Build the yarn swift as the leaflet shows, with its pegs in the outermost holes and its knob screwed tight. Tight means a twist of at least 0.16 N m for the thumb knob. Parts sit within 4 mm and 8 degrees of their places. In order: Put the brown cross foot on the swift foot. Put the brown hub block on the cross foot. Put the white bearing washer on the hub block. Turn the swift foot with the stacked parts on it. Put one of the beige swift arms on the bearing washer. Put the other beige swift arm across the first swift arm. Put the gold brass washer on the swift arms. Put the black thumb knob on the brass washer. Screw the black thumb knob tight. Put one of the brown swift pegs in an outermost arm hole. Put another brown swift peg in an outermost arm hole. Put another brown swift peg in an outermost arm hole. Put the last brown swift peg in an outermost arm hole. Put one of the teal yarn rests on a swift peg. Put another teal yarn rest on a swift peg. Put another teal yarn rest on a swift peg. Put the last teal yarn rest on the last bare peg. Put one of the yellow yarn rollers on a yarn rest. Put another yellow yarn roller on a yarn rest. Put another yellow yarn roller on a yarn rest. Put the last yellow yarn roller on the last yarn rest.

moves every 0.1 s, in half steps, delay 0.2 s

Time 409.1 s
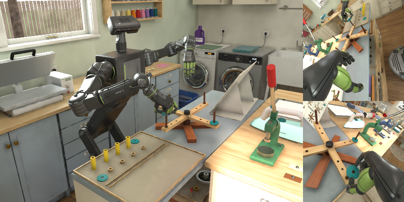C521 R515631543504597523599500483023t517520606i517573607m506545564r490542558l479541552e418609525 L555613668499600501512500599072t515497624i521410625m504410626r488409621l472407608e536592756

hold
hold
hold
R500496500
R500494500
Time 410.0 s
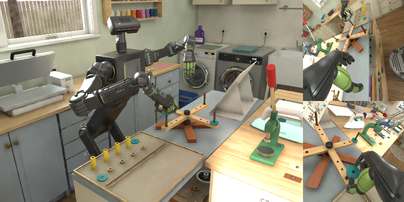C521 R516630543504597523599500483023t517520606i517573608m506545564r490542558l479541552e419609525 L555613668499600501512500599072t515497624i521410625m504410626r488409621l472407608e536592756

R498492500
hold
hold
hold
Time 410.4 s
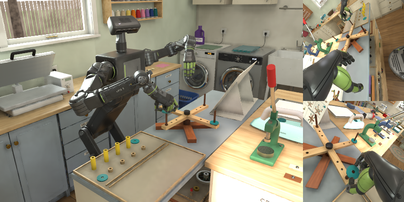C521 R516628543504597523599500483023t517520606i517573608m506545564r490542558l479541552e419608525 L555613668499600501512500599072t515497624i521410625m504410626r488409621l472407608e536592756

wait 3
R498500500
hold
R498502498
R498502498
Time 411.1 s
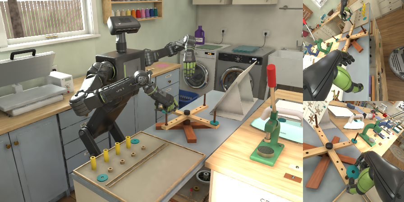C521 R516628543504597523599500483023t517520606i517573608m506545564r490542558l479541552e419608525 L555613668499600501512500599072t515497624i521410625m504410626r488409621l472407608e536592756

R498502500
R498502502
R496502501
R498502500
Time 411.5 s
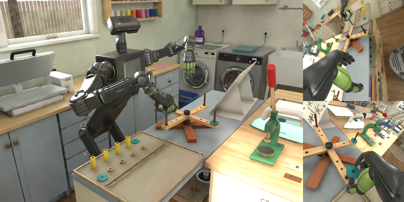C521 R516629542504597523599500483023t517520606i517573608m506545564r490542558l479541552e419608525 L555613668499600501512500599072t515497624i521410625m504410626r488409621l472407608e536592756

R498502500
R498502500
R498504500
R498506500
